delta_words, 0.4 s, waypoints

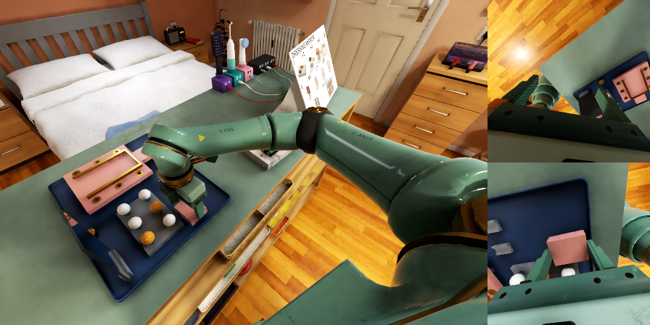R -140 459 272, 0 100 0, 79 0 -62, 66. L -466 182 -10, -1 100 0, 0 0 100, 110. Base. Head -30 47. Camera 504, 0 73 68, 100 0 0

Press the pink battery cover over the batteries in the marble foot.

R right 65 up 46 away 65 ccw 21 close 10 L right 1 up 1
